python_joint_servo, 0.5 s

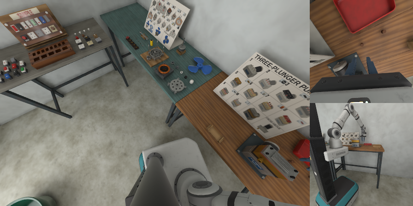R joints 5 34 96 0 50 -5, 617 -49 901, -1 0 -100, 0 -100 0, 30. Torso joints 455. Base. Head 74 66. Camera -60 207 1463, 11 39 -91, 96 -27 0
arm.servo_j([0.089, 0.594, 1.683, 0.003, 0.876, -0.094])
arm.gripper.move(0.030)
torso.move(0.455)
base.move(0.000, 0.000, 0.000)
head.move(1.299, 1.149)

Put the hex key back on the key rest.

arm.servo_j([0.096, 0.735, 1.579, 0.002, 0.831, -0.099])
head.move(1.296, 1.149)
